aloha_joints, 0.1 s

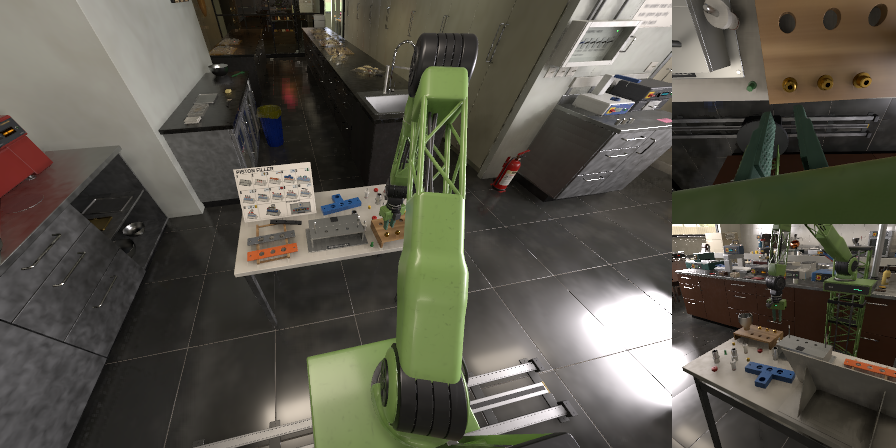R joints 19 49 120 -1 12 -31, 707 -219 130, -1 0 -100, 23 -97 0, 25. Torso joints 816. Base. Camera 19 179 938, 68 -13 -72, -19 -98 0
[0.325, 0.853, 2.094, -0.014, 0.202, -0.546, 0.24, 0.816, 0.000, 0.000, 0.000]

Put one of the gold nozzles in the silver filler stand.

[0.332, 0.913, 2.052, -0.008, 0.176, -0.585, 0.25, 0.816, 0.000, 0.000, 0.000]
